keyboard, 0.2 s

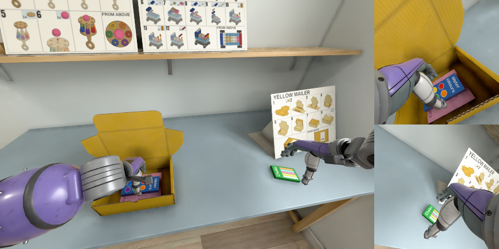R 365 362 263, 0 100 0, 4 0 100, 91, tips 15 -6 124, 20 99 125, 4 100 125, -13 101 122. L -166 424 247, 1 100 0, 15 0 -99, 67, tips 15 -6 125, 20 -88 125, 4 -88 126, -12 -89 122. Base. Head -6 36. Camera 477, 0 58 81, 100 0 0

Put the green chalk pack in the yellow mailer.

L> r28 s3
